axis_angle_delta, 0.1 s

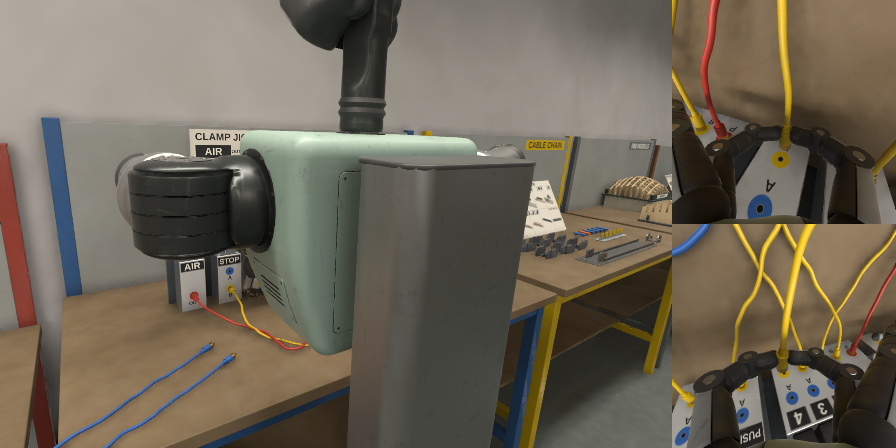R 534 -391 100, 26 25 -93, 0 97 26, 7, tips 0 -14 127, 23 104 128, 0 10 129, -23 103 128. L 620 -110 37, 21 -33 -92, 4 94 -33, 6, tips 0 15 127, 23 -103 129, 0 -9 130, -23 -103 128. Base. Camera -389 336 527, 80 -55 -25, -56 -83 4

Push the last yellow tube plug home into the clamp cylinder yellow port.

right position: 0.0 0.0 0.0; rotation: 0.30 0.39 0.87 0.1; gripper: 0.0; thumb: 0.0 1.6 -1.1; index: 0.0 0.0 0.0; middle: 0.0 -2.6 -1.8; ring: 0.0 0.0 -0.1
left position: 0.3 -0.1 0.2; rotation: 0.11 0.82 -0.56 1.8; gripper: 0.0; thumb: 0.0 -1.7 -1.1; index: 0.0 0.0 0.0; middle: 0.0 2.6 -2.1; ring: 0.0 0.0 0.0
base: 0.0 0.0 0.0
